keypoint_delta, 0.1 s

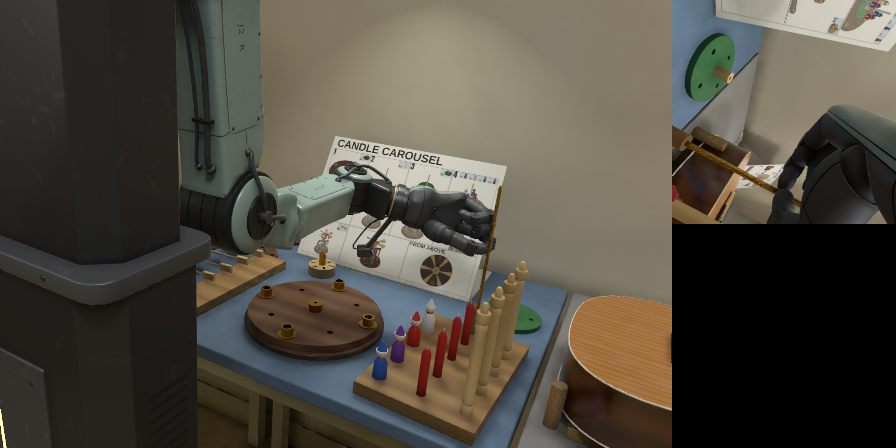R 289 342 890, 72 22 -66, 68 0 74, 0, tips 22 43 129, 25 63 131, 8 53 83, -14 48 75. Base. Camera 527, 2 34 94, 100 -7 0

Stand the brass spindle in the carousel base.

R500475500500500500500500500t501506497i500496498m500500496r500501497
